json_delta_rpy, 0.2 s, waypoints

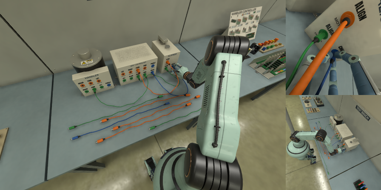R 591 -317 52, 95 1 -33, 17 -87 47, 7, tips 0 -10 146, 10 5 146, -12 6 147. Base. Head -22 55. Camera 37 183 670, 53 -22 -82, -38 -93 0

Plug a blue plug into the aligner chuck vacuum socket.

{"arm": {"position": {"x": -1.8, "y": 0.8, "z": 0.0}, "rotation": {"roll": -0.1, "pitch": -0.1, "yaw": 0.1}, "grip": 0.04, "thumb": {"thumb_x": 0.0, "thumb_y": 15.0, "thumb_z": -8.0}, "index": {"index_x": -19.0, "index_y": -11.0, "index_z": -12.0}, "middle": {"middle_x": 21.0, "middle_y": -10.0, "middle_z": -13.0}}}
